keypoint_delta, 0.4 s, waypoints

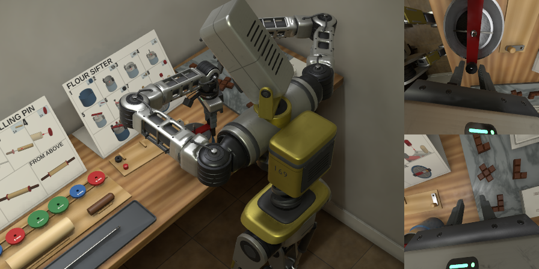R 9 1284 1618, -22 94 26, 76 0 65, 36. L -46 1328 1388, 0 100 0, -41 0 91, 32. Base. Camera 1475, -4 71 71, 100 6 0

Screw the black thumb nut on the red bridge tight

R500500500 L500500500508500484492500516 B500500500
